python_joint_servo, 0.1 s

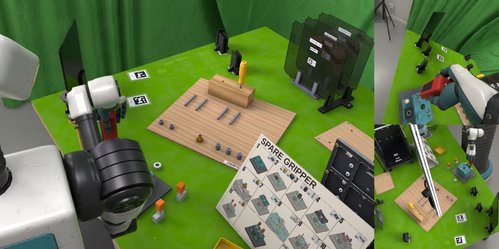R joints 21 1 110 -10 -96 13, 500 -267 277, -1 0 -100, 95 -30 -1, 36, tips 14 22 124, 21 72 126, 4 74 126, -12 62 121, -28 67 109. Torso joints 457. Base. Camera -435 -99 1088, 69 -31 -66, -39 -92 3
arm.servo_j([0.361, 0.016, 1.920, -0.172, -1.667, 0.232])
arm.gripper.move(0.036)
arm.move_thumb(0.014, 0.022, 0.124)
arm.move_index(0.021, 0.072, 0.126)
arm.move_middle(0.004, 0.074, 0.126)
arm.move_ring(-0.012, 0.062, 0.121)
arm.move_little(-0.028, 0.067, 0.109)
torso.move(0.457)
base.move(0.000, 0.000, 0.000)

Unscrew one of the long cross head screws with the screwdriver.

arm.servo_j([0.359, 0.015, 1.913, -0.173, -1.659, 0.233])
arm.gripper.move(0.021)
arm.move_thumb(0.019, 0.061, 0.109)
arm.move_index(0.020, 0.048, 0.118)
arm.move_middle(0.004, 0.059, 0.121)
